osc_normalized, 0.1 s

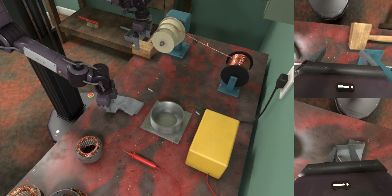R 407 -143 23, -3 11 -99, -31 94 11, 38. L 388 215 135, 0 0 -100, 0 100 0, 110. Camera 830 -595 762, -30 58 -76, 89 46 -1

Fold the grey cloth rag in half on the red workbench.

[-0.002, 0.002, -0.006, 0.000, 0.000, 0.000, 0.31, 0.000, 0.000, 0.000, 0.000, 0.000, 0.000, -1.00]
